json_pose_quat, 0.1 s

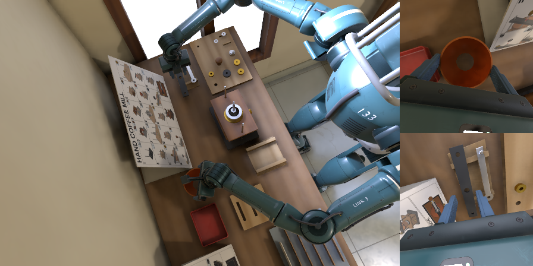R 521 -446 66, 0 0 -100, -100 9 0, 40. L 606 0 79, 32 -19 -93, -50 -87 0, 103. Base. Camera 576 215 1241, -3 -31 -95, -93 37 -9
{"right": {"position": [0.521, -0.446, 0.066], "rotation": [0.000, -0.676, 0.737, 0.002], "gripper": 0.040}, "left": {"position": [0.606, 0.000, 0.079], "rotation": [0.051, 0.949, -0.253, 0.184], "gripper": 0.103}, "base": [0.000, 0.000, 0.000]}

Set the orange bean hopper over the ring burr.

{"right": {"position": [0.521, -0.445, 0.066]}, "left": {"position": [0.598, -0.003, 0.105], "rotation": [0.052, 0.948, -0.257, 0.183], "gripper": 0.090}}
